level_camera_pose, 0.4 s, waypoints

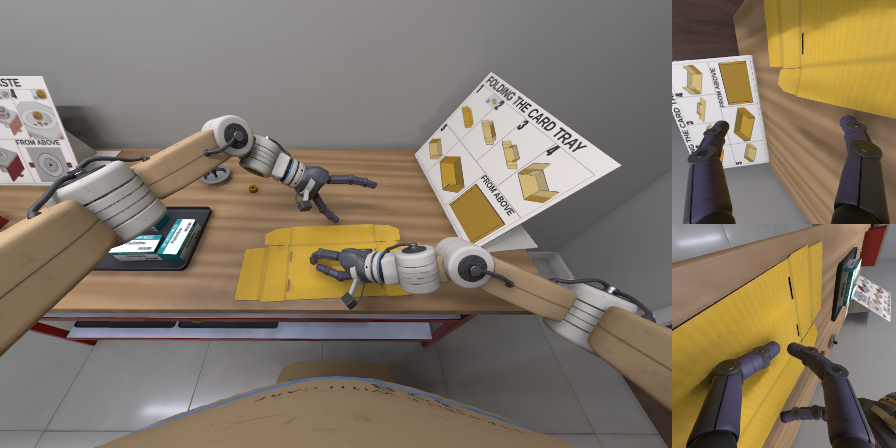R -41 484 262, -76 56 34, -52 -83 22, 7, tips 0 -13 146, 0 11 147. L 38 422 401, 82 57 0, -57 82 -1, 126, tips 0 74 146, 0 -74 147. Base. Head 0 52. Camera 510, 0 78 62, 100 0 0
R490621315424556534448417522007t500500500i500500500 L510606350582557500443582499126t500500500i500500500 B500500500 E500500

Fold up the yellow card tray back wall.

R490624316422553533451415521018t500490501 L509604343582558501442582499126
